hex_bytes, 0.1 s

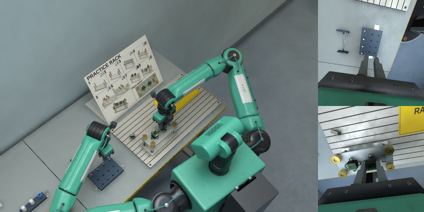R 86 1494 931, 0 100 -1, 69 0 72, 27. L -184 1434 722, 1 100 0, 72 0 -69, 16. Base. Camera 1616, 4 82 57, 100 -4 0

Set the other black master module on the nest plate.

801802836800800800FFA800800800800800800DBA800800800
